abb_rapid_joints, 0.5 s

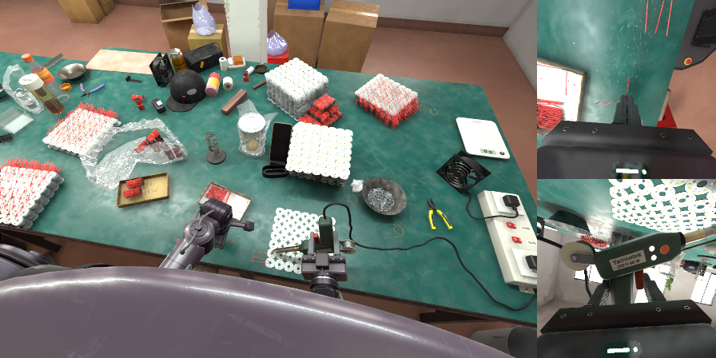R joints -9 27 -72 92 68 -3 7, 376 -94 890, 97 5 -23, -12 94 -31, 54. L joints -18 9 -10 98 0 -80 104, 341 218 784, 0 9 -100, -100 -2 0, 1. Torso joints 870. Base. Head 12 58. Camera 120 15 1566, 52 11 -85, 21 -98 0
T_ROB_R: MoveAbsJ [-8.8,27.5,-72.5,92.0,68.1,-3.3,6.8], vmax, fine, tool0;
T_ROB_R: g_MoveTo 54.3;
T_ROB_L: MoveAbsJ [-18.0,8.9,-10.4,98.1,-0.3,-79.6,103.9], vmax, fine, tool0;
T_ROB_L: g_MoveTo 0.8;
Set_torso [869.8];
Set_base [0.0,0.0,0.0];
Set_head [12.0,57.9];

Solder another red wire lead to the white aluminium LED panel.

T_ROB_R: MoveAbsJ [-8.8,27.6,-72.5,92.2,68.2,-3.2,6.6], vmax, fine, tool0;
T_ROB_R: g_MoveTo 44.5;
T_ROB_L: MoveAbsJ [-6.8,14.0,-37.9,93.4,10.5,-84.4,114.4], vmax, fine, tool0;
T_ROB_L: g_MoveTo 0.0;
Set_base [0.0,-0.1,0.0];
Set_head [11.9,57.9];
